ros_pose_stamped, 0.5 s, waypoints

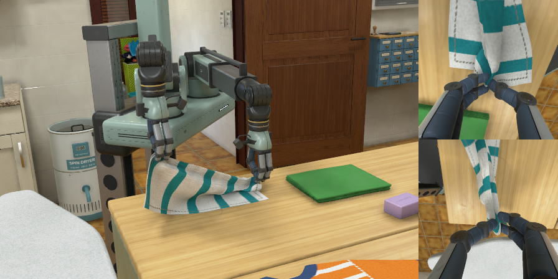R 280 -610 1030, 0 0 -100, 78 -63 0, 0, tips 0 7 141, 12 24 146, -12 24 146. L 459 -352 886, -1 -1 -100, -78 63 0, 0, tips 0 7 142, 12 -6 145, -12 -6 145. Camera 853 -1560 1404, -39 87 -30, 92 40 -4
right_pose: {position: {x: 0.2800, y: -0.6096, z: 1.0304}, orientation: {x: -0.901, y: -0.433, z: 0.003, w: 0.000}}
right_gripper: {position: 0.0000}
right_thumb: {thumb_x: 0.0000, thumb_y: 0.0069, thumb_z: 0.1408}
right_index: {index_x: 0.0115, index_y: 0.0237, index_z: 0.1458}
right_middle: {middle_x: -0.0115, middle_y: 0.0237, middle_z: 0.1457}
left_pose: {position: {x: 0.4595, y: -0.3521, z: 0.8855}, orientation: {x: 0.432, y: -0.902, z: 0.002, w: 0.008}}
left_gripper: {position: 0.0000}
left_thumb: {thumb_x: 0.0000, thumb_y: 0.0069, thumb_z: 0.1425}
left_index: {index_x: 0.0115, index_y: -0.0058, index_z: 0.1455}
left_middle: {middle_x: -0.0115, middle_y: -0.0059, middle_z: 0.1454}

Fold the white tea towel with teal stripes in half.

right_pose: {position: {x: 0.2825, y: -0.6071, z: 1.0293}, orientation: {x: -0.902, y: -0.433, z: 0.002, w: 0.001}}
right_thumb: {thumb_x: 0.0000, thumb_y: 0.0194, thumb_z: 0.1322}
right_index: {index_x: 0.0115, index_y: 0.0093, index_z: 0.1415}
right_middle: {middle_x: -0.0115, middle_y: 0.0088, middle_z: 0.1407}
left_pose: {position: {x: 0.4594, y: -0.3520, z: 0.8781}, orientation: {x: 0.432, y: -0.902, z: 0.002, w: 0.007}}
left_thumb: {thumb_x: 0.0000, thumb_y: -0.0087, thumb_z: 0.1343}
left_index: {index_x: 0.0115, index_y: 0.0086, index_z: 0.1382}
left_middle: {middle_x: -0.0115, middle_y: 0.0094, middle_z: 0.1375}
